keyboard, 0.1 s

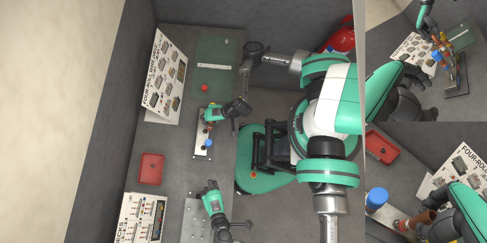R 79 1071 319, 0 100 0, -99 0 14, 17, tips 16 31 124, 24 61 125, 4 64 126, -10 43 56, -22 42 51. L 78 1073 22, -9 91 39, 20 40 -89, 37, tips 15 -21 124, 24 -73 125, 6 -73 125, -10 -41 66, -21 -40 59. Base. Camera 1281, -5 96 29, 100 5 0

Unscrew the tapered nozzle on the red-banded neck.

R> x15 L> x1
